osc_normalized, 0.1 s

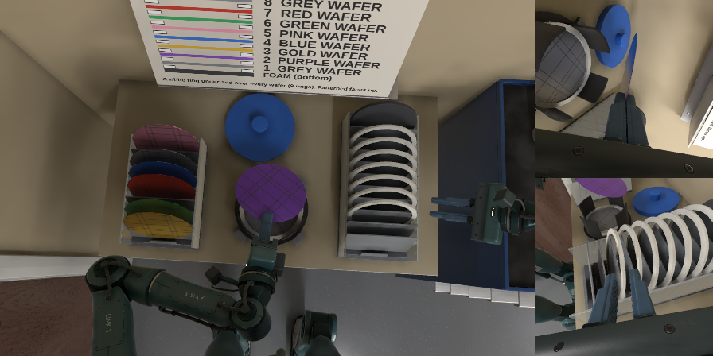R 435 -306 1014, 13 82 -56, 99 -12 5, 16. L 391 37 1011, 88 -8 -47, 46 -11 88, 0. Base. Camera 309 29 1957, 17 1 -98, 6 -100 0

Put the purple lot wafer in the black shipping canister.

[-0.004, -0.003, -0.034, -0.033, 0.052, 0.037, 0.71, -0.050, 0.000, -0.028, -0.031, -0.002, 0.008, 1.00, 0.000, 0.000, 0.000]
